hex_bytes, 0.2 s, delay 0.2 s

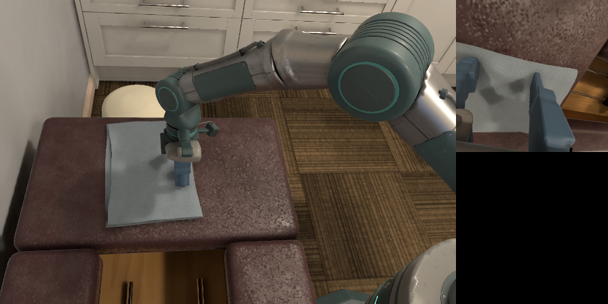R -22 764 502, 3 99 -17, 16 -17 -97, 84. Camera 786, 9 79 61, 99 -11 0

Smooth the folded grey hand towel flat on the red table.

80078070E7FF7F57FD107
